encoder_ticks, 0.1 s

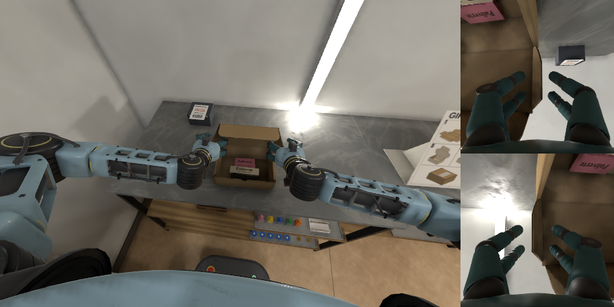R joints 59 53 -88 129 -2 -70 -4, 519 -126 170, 88 10 -46, -12 99 -2, 43, tips 19 -29 131, 19 30 131, -19 29 131, -19 -29 131. L joints 74 48 -104 128 0 -75 5, 515 113 168, 88 -8 -46, 10 99 2, 35, tips 19 25 131, 19 -26 131, -19 -26 131, -19 26 131. Torso joints 684. Base. Head 7 53. Camera 127 9 616, 60 7 -80, 12 -99 0
2723,2646,1041,3515,2022,1246,1997,43,19,-29,131,19,30,131,-19,29,131,-19,-29,131,2888,2594,869,3509,2053,1195,2106,35,19,25,131,19,-26,131,-19,-26,131,-19,26,131,684,0,0,2048,2126,2648

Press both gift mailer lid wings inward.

2723,2647,1041,3515,2022,1246,1998,35,19,-24,131,19,25,131,-19,24,131,-19,-24,131,2888,2594,869,3510,2053,1195,2107,26,19,19,131,19,-20,131,-19,-21,131,-19,21,131,684,0,0,2048,2127,2648
